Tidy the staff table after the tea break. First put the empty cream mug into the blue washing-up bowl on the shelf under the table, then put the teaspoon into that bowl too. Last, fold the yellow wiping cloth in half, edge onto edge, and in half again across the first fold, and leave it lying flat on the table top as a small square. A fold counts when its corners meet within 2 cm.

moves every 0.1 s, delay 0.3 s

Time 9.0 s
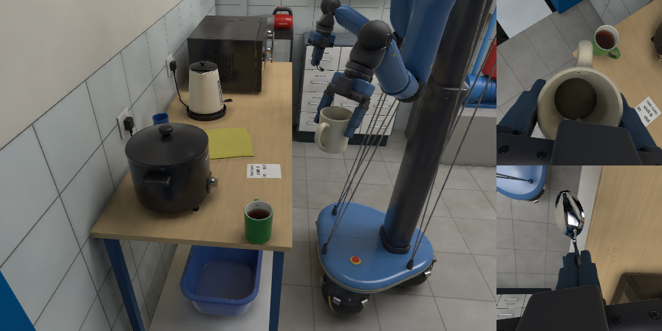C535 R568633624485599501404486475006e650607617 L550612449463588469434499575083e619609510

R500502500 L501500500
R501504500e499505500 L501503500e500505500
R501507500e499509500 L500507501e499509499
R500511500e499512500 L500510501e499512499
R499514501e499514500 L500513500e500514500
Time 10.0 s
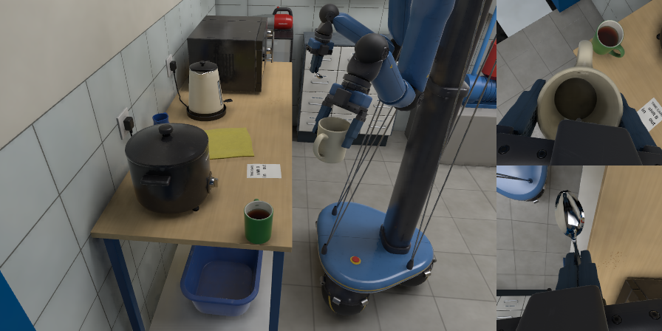C535 R568642624485599501404486475006e650614617 L550621449463588469434499575083e619616510

R500521500e501520500 L500520500e500520500
R500519500e500520500 L500519500e499520500
R501519500e500520500 L501518500e500520500
R500519500e499520500 L501518500e500520500
R500520501e499520500 L501519501e500520500
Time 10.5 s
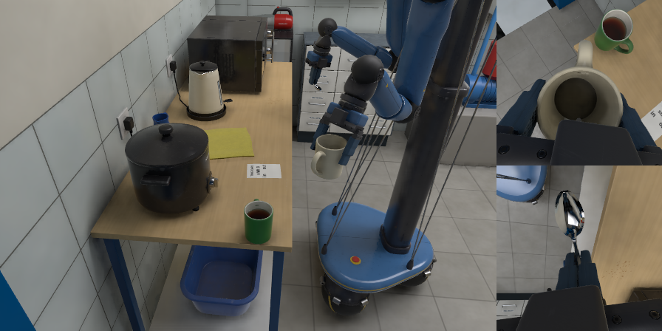C535 R568655624485599502404486475006e651626617 L550634449463588469434499575083e620628511

R500519501e499520500 L500518501e499520499
R501519500e500520500 L500518500e499520499
R500520500e500520500 L500520500e500520500
R500520500e500520500 L501520500e500520500
R500519500e499520500 L501518501e499520500
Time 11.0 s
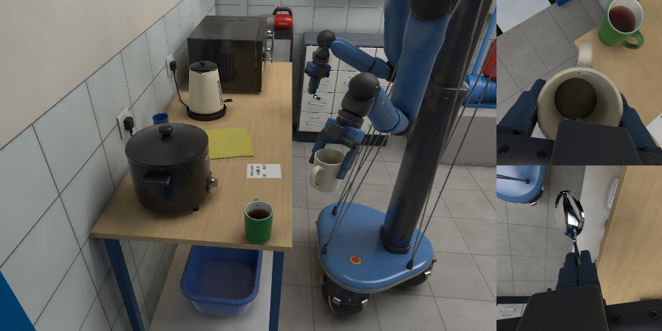C535 R568666624485599501404486475006e651637617 L550645449463588469434499575083e620639511

R501520500e500520500 L500518501e500520500
R500520500e500520500 L500519500e500520500
R500519500e499520500 L500519500e500520500
R500519500e499520500 L500518500e499520499
R500519500e499520500 L501518500e499520499
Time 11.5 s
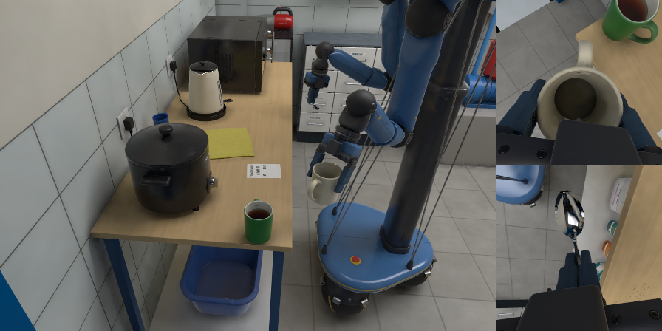C535 R568677624485599502404486475006e651648617 L550656450463588469434499575083e620650511

R501520500e500520500 L501519501e500520500
R501520501e500520500 L500519501e500520500
R500519501e499520500 L500518500e499520499
R500519500e499520500 L501518500e499520499
R500520500e500520500 L501520500e500520500
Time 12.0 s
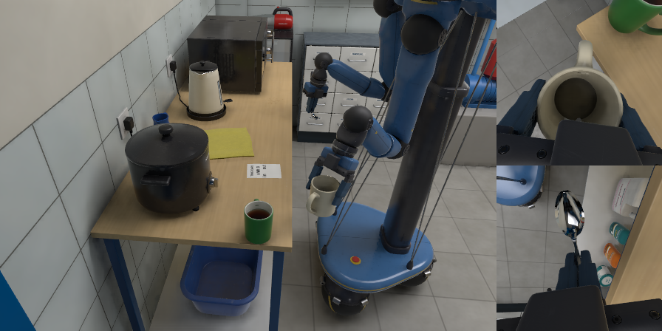C535 R568688624485599502404486475006e651659617 L550668450463588469434499575083e620661511

R500520500e500520500 L500519500e500520500
R500520500e500520500 L500519501e500520500
R501519500e500520500 L500518501e499520499
R501519500e500520500 L501518500e499520499
R500520500e499520500 L501519500e500520500
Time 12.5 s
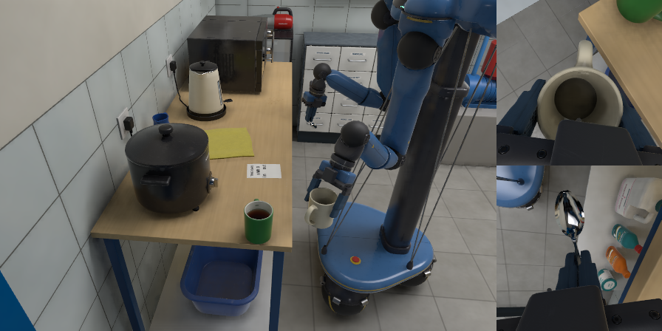C535 R568700624485599502404486475006e651671617 L550679449463588469434499575083e620673511

R500520500e499520500 L500519500e500520500
R500521500e500520500 L500520500e500520500
R500520500e500520500 L500519500e500520500
R500519500e500520500 L501518501e500520500
R500519501e499520500 L501518501e499520500
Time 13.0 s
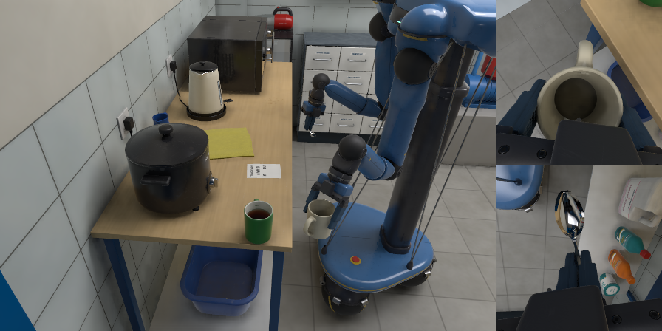C535 R568711624485599502404486475006e651682617 L550690449463588469434499575083e620684511

R501520501e500520500 L500519500e499520500
R501520500e500520500 L500519500e500520500
R500519500e499520500 L500519500e500520500
R500519500e499520500 L500518500e499520499
R500517500e498520500 L500516501e498520498
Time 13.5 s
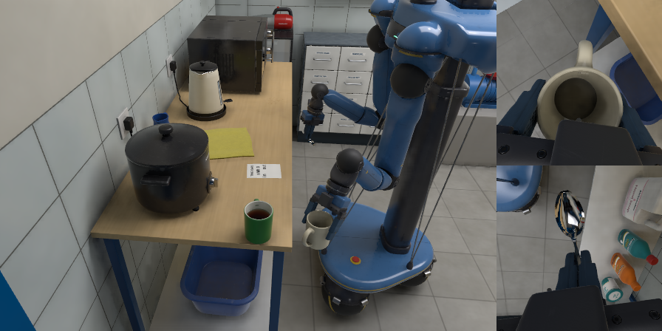C535 R568722624485599501404486475006e651693617 L550701449463588469434499575083e620695511

R500514500e497521500 L501512501e497520497
R500510500e497516500 L501509500e497515498
R501507500e499509500 L500507500e499509499
R500505500 Le500504500
hold
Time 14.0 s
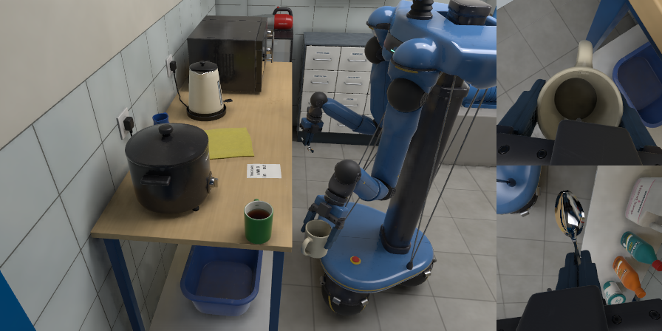C535 R568731624485599502404486475006e650704617 L550710450463588469434499575083e619706510

hold
L500500500
R501501500 L500501500
R501504500e500504500 L501503500e500504500
R500507500e499508500 L501507500e500508500
R500510500e499511500 L500510500e500511500
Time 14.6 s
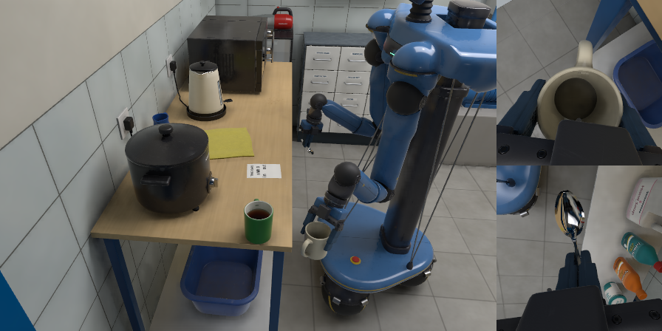C535 R568733624485599502404486475006e650707617 L550712450463588469434499575083e619709510

R500513500e500513500 L500512500e500513500
R500517500e500517500 L500515501e500517500
R500520500e500520500 L500518501e500520500
R500522501e500521500 L500521500e501521501
R501524501e502520500 L501524500e502520502
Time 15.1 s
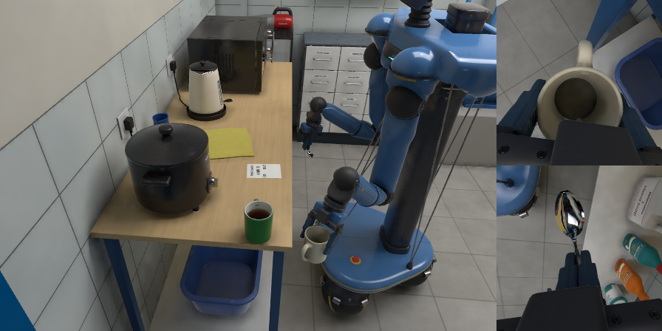C535 R568738624485599502404486475006e650712617 L550717449463588469434499575083e619714510

R501524500e502520500 L501524500e502520502
R500522500e501520500 L500521500e501520501
R500520500e500520500 L500519500e500520500
R500519500e500520500 L500518501e500520500
R500519500e500520500 L501519501e500520500
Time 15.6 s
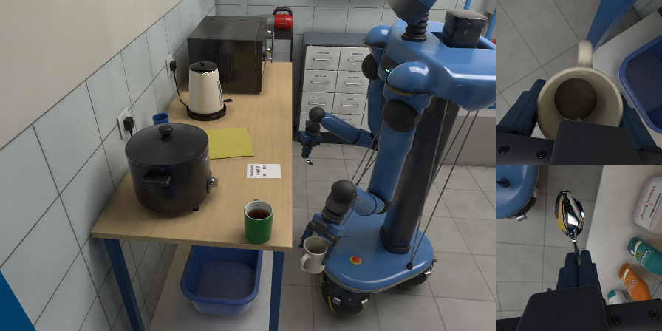C535 R568750624485599501404486475006e651723617 L550730449463588469434499575083e620725511

R500520500e500520500 L501519500e500520500
R500521500e500520500 L500520500e500520500
R500520500e499520500 L500518500e499520499
R500520500e500520500 L500519500e500520500
R500519500e500520500 L500519500e500520500
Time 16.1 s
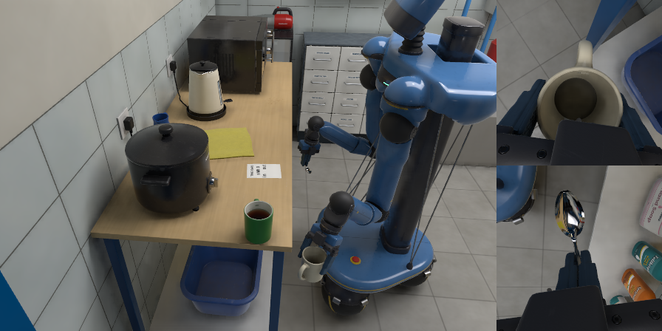C535 R568762624485599502404486475006e651734617 L550741450463588469434499575083e620736511

R500519500e499520500 L500518501e500520500
R500518500e499520500 L500517500e499520499
R500520500e500520500 L501519500e500520500
R500521500e500520500 L501520500e500520500
R501520500e500520500 L500519500e500520500
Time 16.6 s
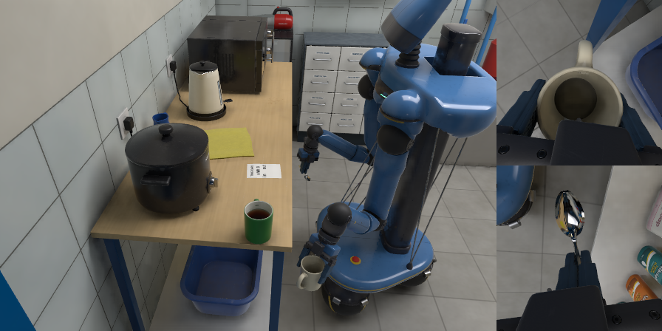C535 R568773624485599502404486475006e651745617 L550752450463588469434499575083e620747511

R501519500e500520500 L500518500e499520499
R500520500e500520500 L500520501e500520500
R500520500e499520500 L500519501e500520500
R500520500e499520500 L500518500e500520500
R500519500e499520500 L500518500e499520499
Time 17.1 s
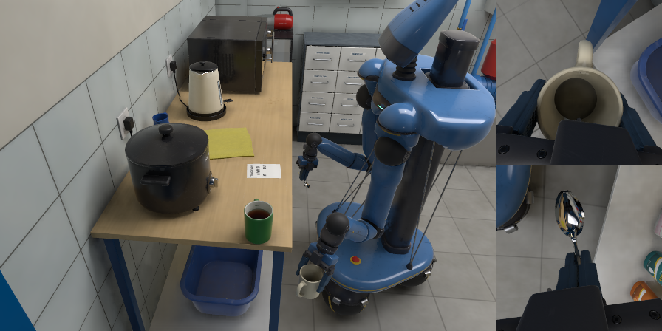C535 R568784624485599502404486475006e651756617 L550763449463588469434499575083e620758511

R500520500e500520500 L501520500e500520500
R500520500e499520500 L501519500e500520500
R500520501e500520500 L500519500e500520500
R500519501e499520500 L500518500e499520499
R500519500e500520500 L500518500e500520500
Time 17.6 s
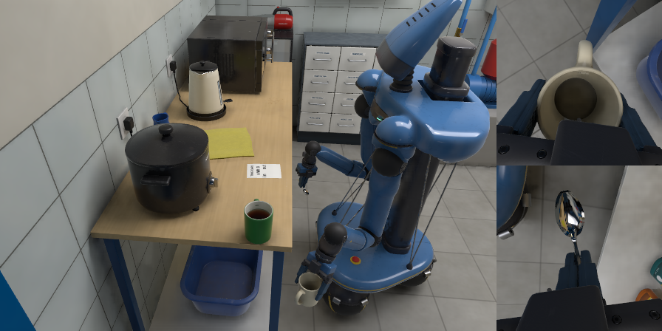C535 R568795624485599502404486475006e651768617 L550775449463588469434499575083e620770511

R500520500e500520500 L500519500e500520500
R500520500e500520500 L500519501e500520500
R500519500e500520500 L501518501e500520500
R500518500e499520500 L501518500e499520499
R500521500e500520500 L500520500e500520500
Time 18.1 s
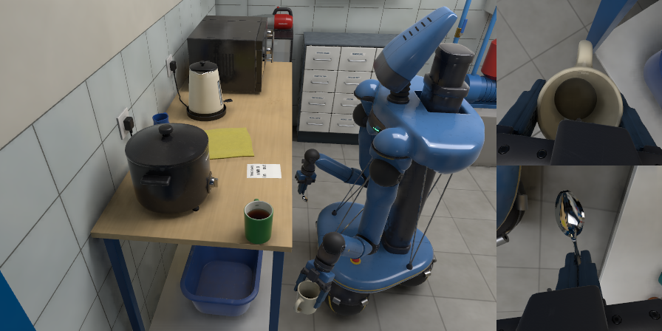C535 R568807624485599502404486475006e651779617 L550786449463588469434499575083e620781511

R500520500e500520500 L500519500e499520499
R501519500e500520500 L500518500e499520499
R500520500e500520500 L500519500e500520500
R500520500e500520500 L500519500e500520500
R500519500e499520500 L500518500e500520500
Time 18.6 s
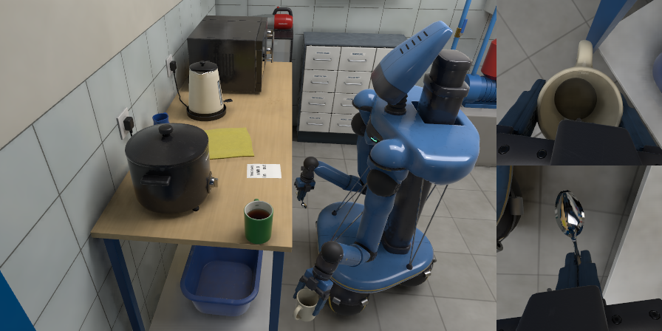C535 R568818624485599502404486475006e651790617 L550797450463588469434499575083e620792511

R500517500e499520500 L500516500e498520499
R500514500e497521500 L501513501e497520497
R500511500e497517500 L501510501e497516498
R501508500e499510500 L500507500e499509499
R500505500e500504500 L500504500e500504500
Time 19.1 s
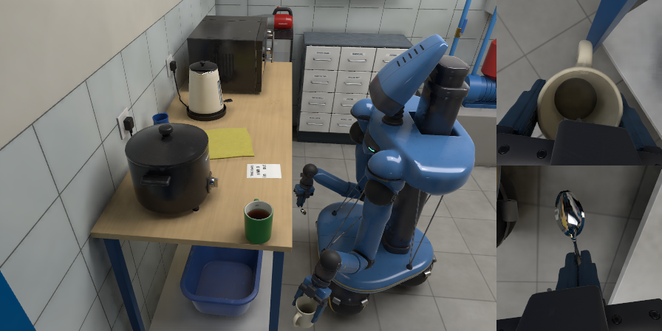C535 R568829624485599502404486475006e651801617 L550808449463588469434499575083e619803511

L500501500
hold
hold
R498498495500498501500 L489491505499501501500
R495496489500495501500 L477482511498502503500
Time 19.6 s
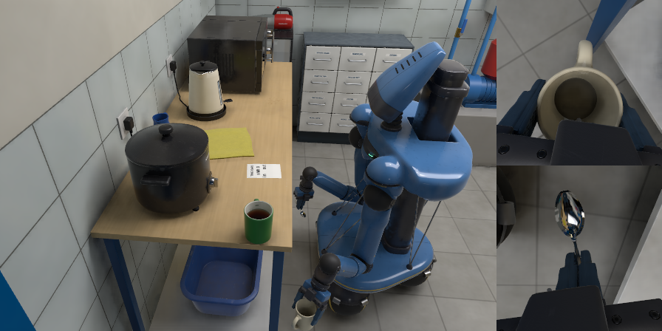C535 R568832624485599502404486475006e650806617 L550811450463588469434499575083e619808510

R491493483500493502500 L467475516498503505500
R489491479500491503500 L462471518497503506500
R488490477500490504500 L460468519497503506500
R487490476499489504500 L458468520498503506500
R487490475499489503500 L457473520498503504500
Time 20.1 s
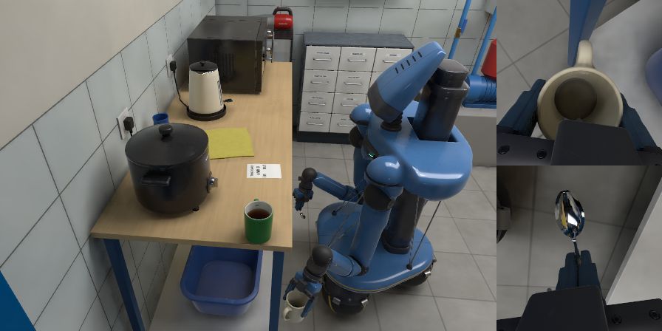C535 R565830618482598501407484468006e648807618 L539803455458585468437498577083e614808507

R487490475500490503500 L456477521499504503500
R487489475500490504500 L455484523500504501500
R487489475500489504500 L454490524501504498500
R487490475499489504500 L454495525502504496500
R487490475499490503500 L454500525502504495500
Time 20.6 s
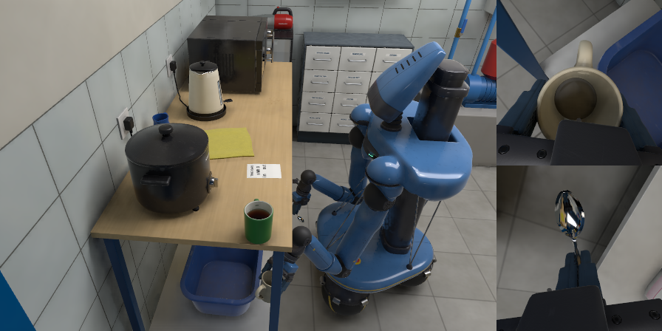C535 R558824604476597497417478450006e640808620 L515789466450580467441497581083e594804502

R487490475500490503500 L454502524502504495500
R487489475500489504500 L453503524502504496500
R488489475500489504500 L453503524501504497500
R488489475500489504500 L454505524501504498500
R487489475499490504500 L455510523501504499500
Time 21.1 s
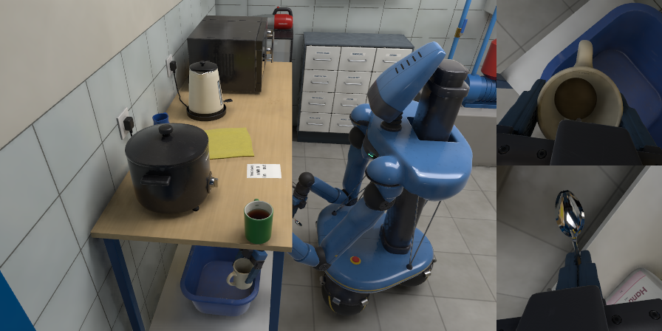C535 R551819590471595492430473434006e630808618 L489788480456586473447499585083e573795504

R487489475499490503500 L458518521500504499500
R488490475500489503500 L470532516
R488489475500489504500 L482544509500501500500
R487489475500490504500 L493550503
R487489475500490504500 L499550500
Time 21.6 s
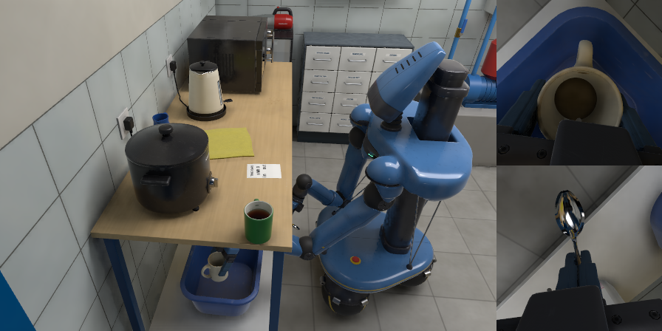C535 R543813576467593485447469421006e620808613 L464795493458588477453501588083e559784509

R489490476500490504500 L501544499
R490491479500491503500 L502535499
R492492484499493502500 L502528499
R495495490499496502500 L502523499
R498497495500498501500 L501513499
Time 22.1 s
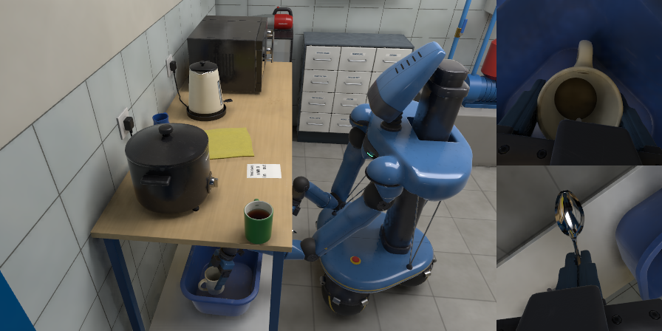C535 R537807563464591479466466412006e611805607 L461821495458588477453501588083e563788510

hold
hold
hold
L500500500
L500502500
L500503500
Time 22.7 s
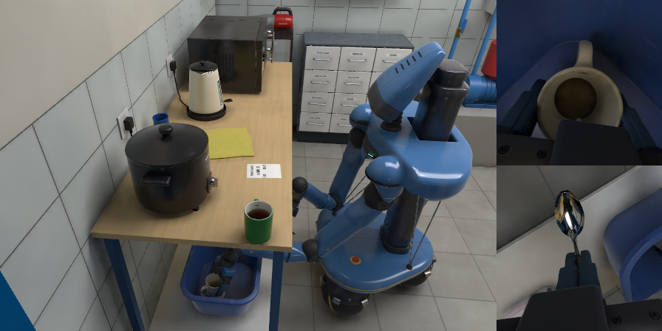C535 R535805559463590477472466411006e608804604 L461829495458588477453500588083e565790510

L501503500
L501503500
L500504501
L500505501
L501499500
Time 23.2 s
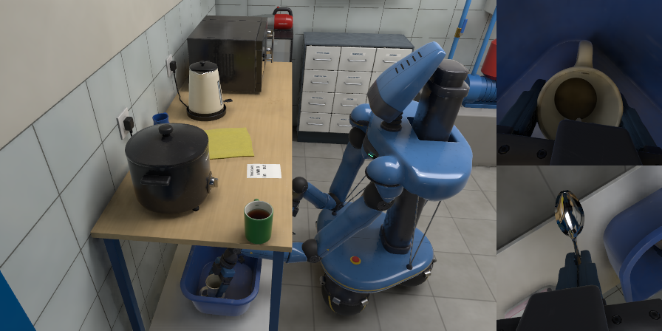C535 R535805559463590477471466411006e608804604 L461831494458588477453500588083e565790510

L501499500
hold
hold
L500499500
hold
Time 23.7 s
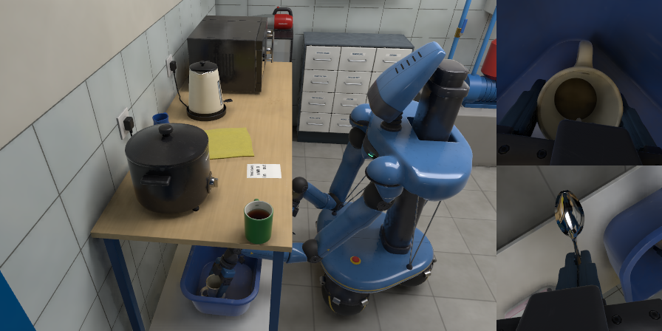C535 R535805559463590477471466411006e608804604 L461831495458588477453500588083e566790510

L500500500500500500512
hold
hold
hold
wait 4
L500485500
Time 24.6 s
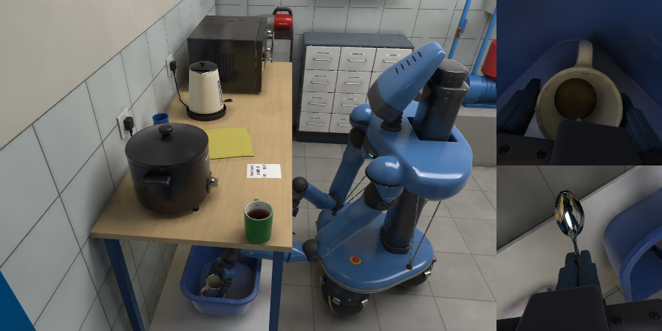C535 R535805559463590477471465411006e608804604 L461831495458588477453500588094e565790510

L500469500
L501456501500501500500
L504450501500502500500
L514451503500506499500
L527457505498510498500
L539471507497513497500
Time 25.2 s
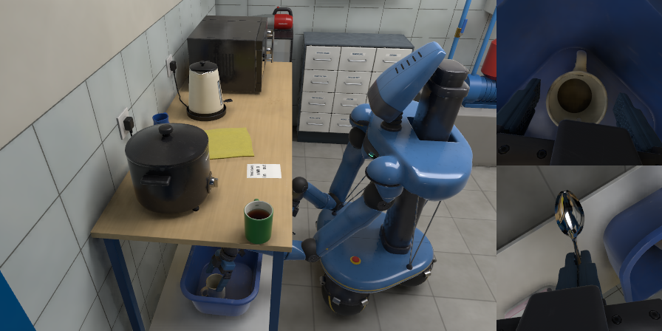C535 R535805559463590477471465411006e608804604 L462817495457588478454500589094e564789510

L546485509496516496500
L549493509496518497500
L550495509495518498500
L550497509495518499500
L550499510495518500500
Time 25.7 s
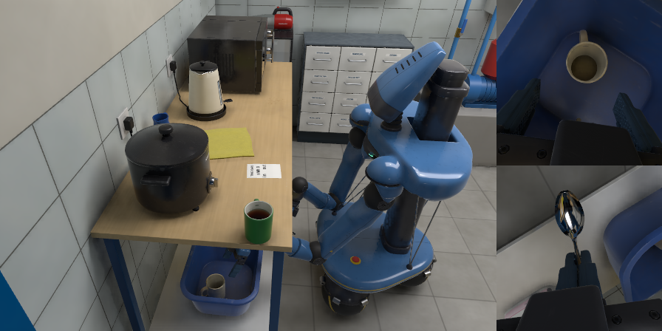C535 R535805559463590477471465411006e608804604 L481800498456588484476506597094e570793510

L549502510495517501500
L549507510494517501500
L548517510495517499500
R498499499 L547526509496516497500
R489495492500500501500 L544533508496515495500
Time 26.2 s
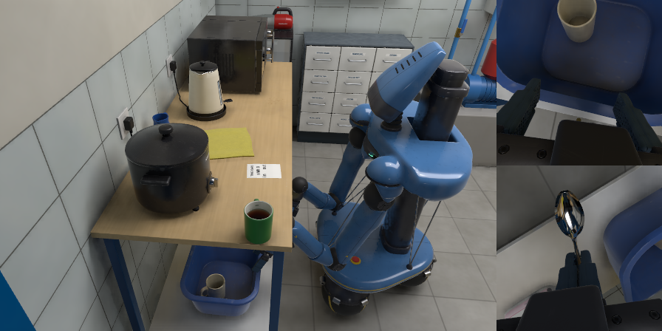C535 R535805559463590477471465411006e608804604 L508799503451587491509516598094e591804510

R478490484499500502500 L541537507496514494500
R469486478499500502500 L539539508496514494500
R462484473499500503500 L539540508496513494500
R459485471499500503500 L539539507497513493500
R458488470498500503500 L538537506497513494500
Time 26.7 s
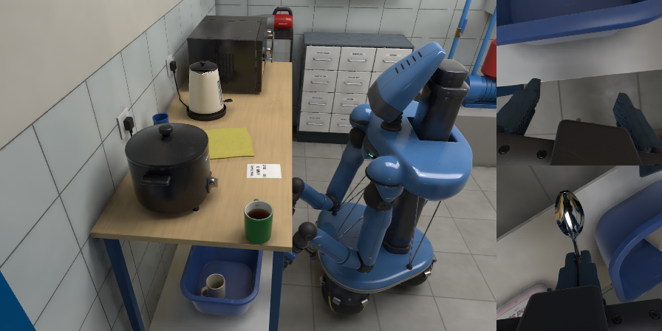C535 R528803554462589476472465411006e604802601 L532815508455589497539522589094e621808511

R457492470498501504500 L531530505497510495500
R456495469498501504500 L523522504498507496500
R456498469498500504500 L512512502499504498500
R457500469498500504500
R457502470498500504500
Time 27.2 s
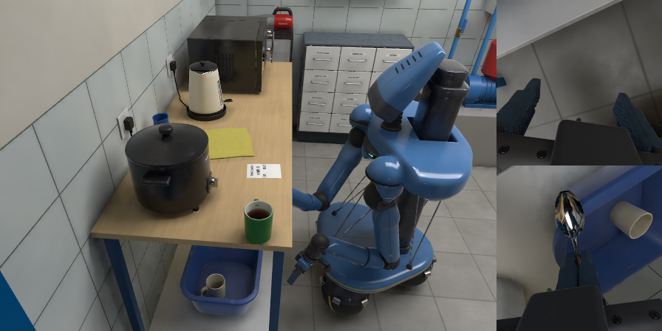C535 R505796538457587475473461412006e587791590 L552835511465594500560522577094e647804512

R458506471498500504500
R464519474499500504500
R472532479499500503500
R484543489
R494549497
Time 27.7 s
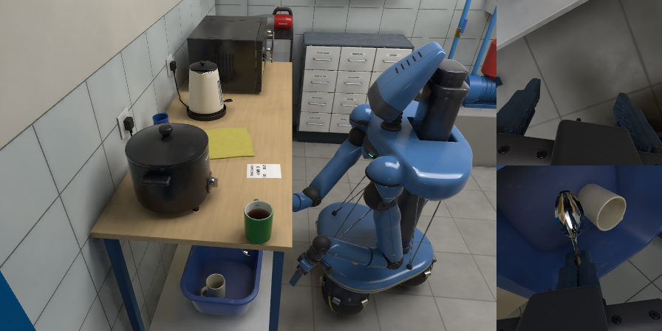C535 R481799521452583473476458413006e573776580 L554837511466594500562522575094e651803511

R499550500
R500546501
R501538501
R501530501
R501525501
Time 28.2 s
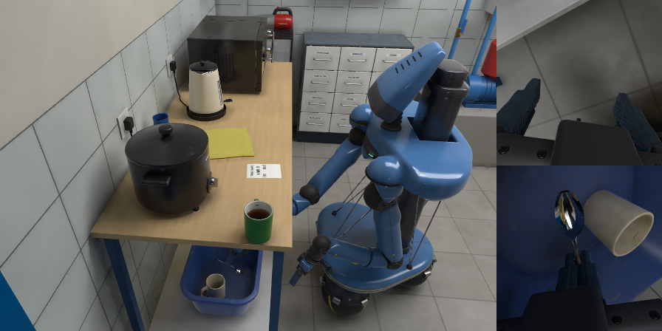C535 R474823517451582472477457413006e570771578 L553837511466594500562522575094e651803511

R500520500500501500518
R500512500
hold
hold
hold
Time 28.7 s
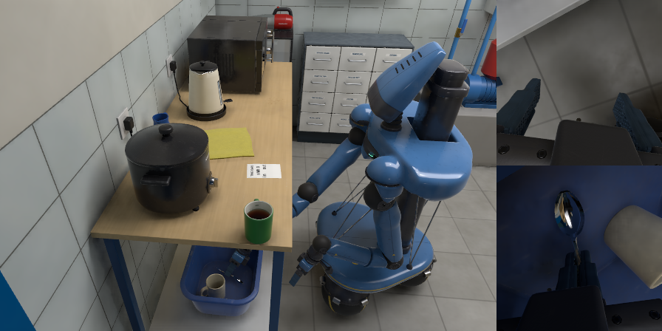C535 R475838517450582472476457413006e568767576 L553837511466594501562522575094e651803511

hold
R500497500
R500485500
R500471500
R500459500
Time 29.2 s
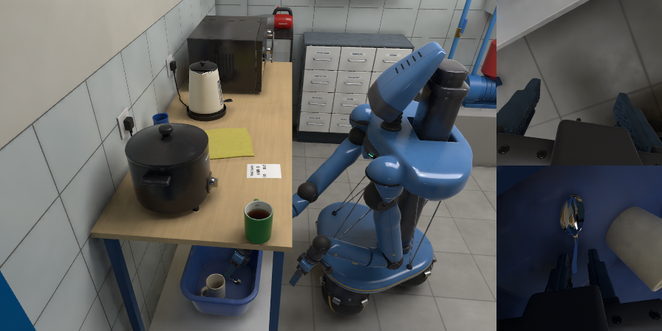C535 R475838517450582472476457413024e567766576 L553837511466594501562522575094e651803511

R500451500
R502448501
R506448503499502499500
R517455509498506497500
R529464516497509495500
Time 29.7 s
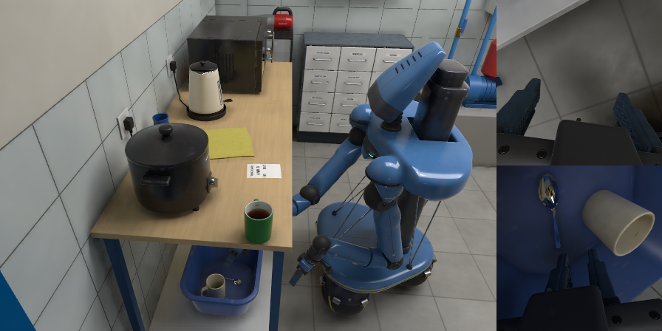C535 R475818517450582472476456413024e570772578 L553837511466594501562522575094e651803511

R538478522496512493500
R544489525495515492500
R546496526495516492500
R547499526495515491500
R547501526495515491500
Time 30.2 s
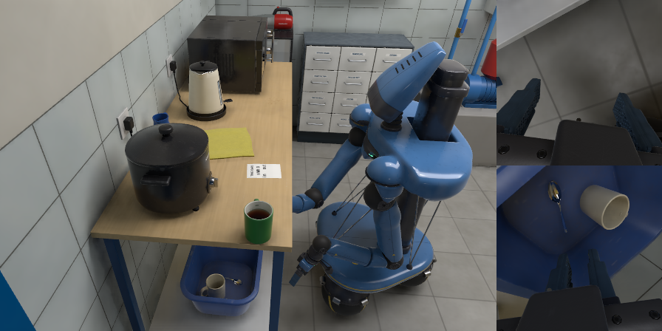C535 R489798525453584475460454421024e576779581 L554837511466594501562522575094e651803511

R547502526495515491500
R548505525495516491500
R547509525495516491500
R546515525495515491500
R545519525495514491500
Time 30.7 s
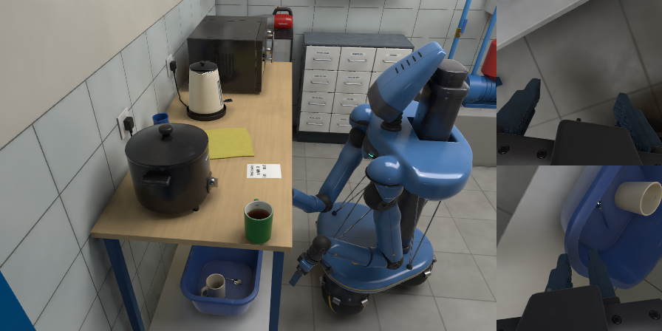C535 R516798539459589478433454442024e590793589 L553837511466594501562522575094e651803511

R544522524495514492500
R544523524495515492500
R544524523496514492500
R542523522496513492500
R534518518496511493500
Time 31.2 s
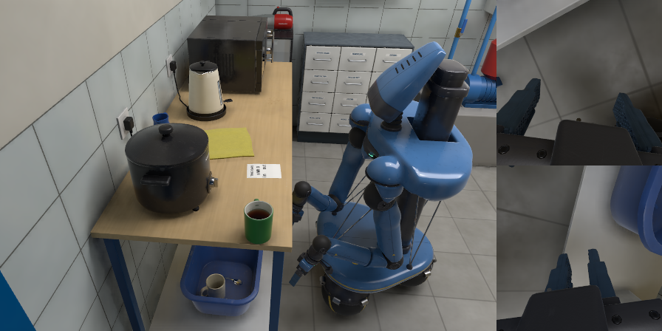C535 R541807553466592479414461468024e607803601 L553837511466594501562522575094e651803511

R524513513497508495500
R513508507499504497500
hold
R500500500
hold
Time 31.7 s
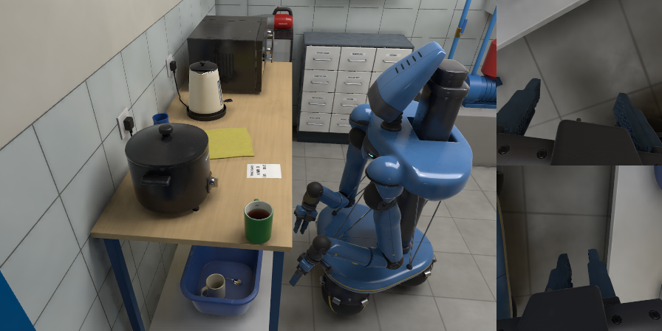C535 R559816562473594479405470489024e626808614 L554837511466594501562522575094e651803511

hold
R500498500 L501498500
R500494500e500494500 L501494500e501494500
R500490500e501489501 L500490500e501489500
R500487500e502485501 L500487500e500485500
R500484500e501483501 L500483500e500482500
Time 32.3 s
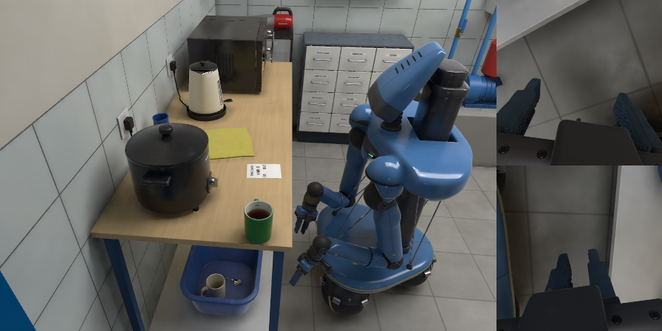C535 R559816563473594479405471489024e626808615 L554836511466594501562522575094e651803511

R500479500e500480500 L500479500e500480500
R500476500e499479499 L500476500e499480500
R500473500e497479498 L500474500e498480500
R500476500e499479499 L500476500e499480500
R500479500e500480500 L500478500e500480500
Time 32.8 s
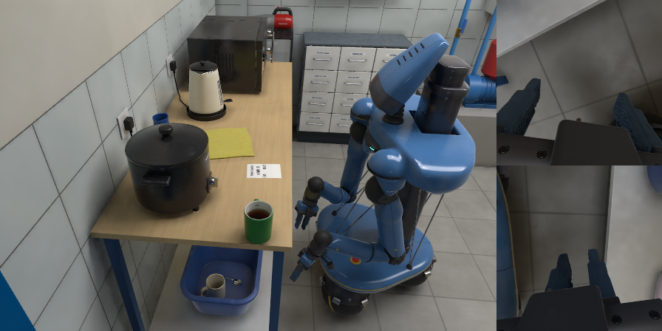C535 R559808563473594479405471489024e626800615 L554828511466594501562522575094e651794511

R500479500e500480500 L500479500e500480500
R500479500e500480500 L500480500e500480500
R500481500e501480501 L500481500e500480500
R500480500e500480500 L500480500e500480500
R500480500e500480500 L500480500e500480500
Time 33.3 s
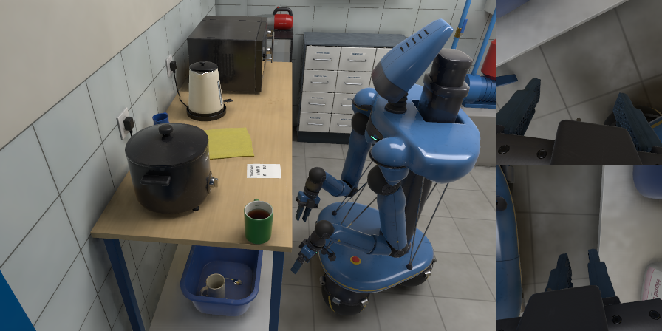C535 R559795563473594479405471489024e625788614 L554815511466594501562522575094e650783511

R500481500e501480501 L500481500e500480500
R500480500e500480500 L500480500e500480500
R500479500e500480500 L500480500e500480500
R500480500e501480501 L500481500e500480500
R500480500e500480500 L500479500e500480500
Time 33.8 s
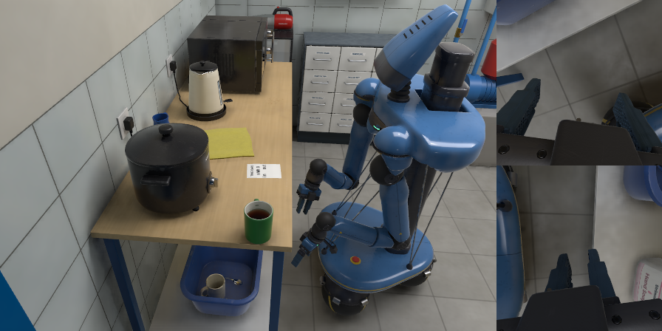C535 R559784563473594479405471489024e626777614 L554804511466594501562522575094e650772511

R500480500e500480500 L500479500e500480500
R500480500e501480501 L500481500e500480500
R500480500e500480500 L500480500e500480500
R500480500e500480500 L500480500e500480500
R500480500e500480500 L500480500e500480500
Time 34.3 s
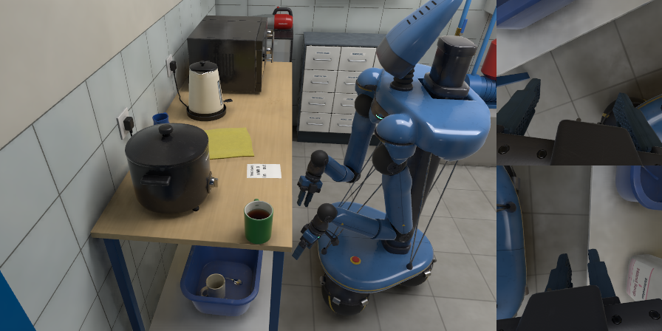C535 R559773563473594479405471489024e625766614 L554792511466594501562522575094e650761511

R500480500e500480500 L500480500e500480500
R500479500e500480500 L500479501e500480500
R500480500e500480500 L500480501e500480500
R500481500e501480501 L500481500e500480500
R500479500e500480500 L500479500e500480501
